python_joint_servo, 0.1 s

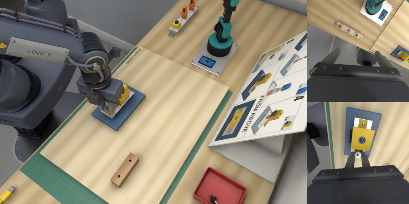R joints 2 22 15 118 -34 50 136, 383 -168 826, 0 0 -100, 99 -16 0, 20. L joints -8 25 -2 68 -19 89 7, 512 252 1021, 0 0 -100, 0 -100 0, 110. Torso joints 405. Base. Camera 604 -531 1459, -12 53 -84, 98 19 -2
right.servo_j([0.032, 0.391, 0.270, 2.058, -0.591, 0.877, 2.375])
right.gripper.move(0.020)
left.servo_j([-0.137, 0.434, -0.037, 1.194, -0.333, 1.553, 0.116])
left.gripper.move(0.110)
torso.move(0.405)
base.move(0.000, 0.000, 0.000)

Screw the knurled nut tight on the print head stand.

right.servo_j([-0.025, 0.389, 0.203, 2.058, -0.563, 0.864, 2.814])
right.gripper.move(0.000)
